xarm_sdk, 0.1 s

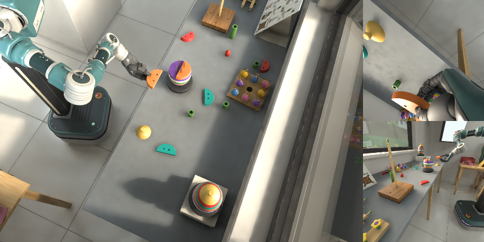R 564 -121 949, 94 -35 -3, -3 0 -100, 9, tips 15 33 124, 23 57 125, 6 57 125, -10 43 56, -22 42 51. Base. Camera 712 -789 2061, 1 38 -93, 100 5 4
arm.set_servo_cartesian([564.0, -121.3, 949.4, -91.5, -0.5, -110.4])
arm.set_gripper_position(76)
arm.move_thumb(15.0, 33.3, 124.1)
arm.move_index(23.0, 56.9, 125.3)
arm.move_middle(5.9, 56.9, 124.7)
arm.move_ring(-10.4, 42.5, 55.6)
arm.move_little(-21.9, 41.9, 50.8)
base.move(0.0, 0.0, 0.0)

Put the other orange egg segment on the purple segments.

arm.set_servo_cartesian([588.4, -100.5, 981.8, -90.9, -0.4, -110.4])
arm.set_gripper_position(0)
arm.move_thumb(17.3, 54.5, 116.0)
arm.move_index(21.1, 45.8, 120.9)
arm.move_middle(5.4, 47.4, 120.4)
arm.move_ring(-10.6, 42.8, 55.3)
arm.move_little(-21.5, 41.8, 50.7)
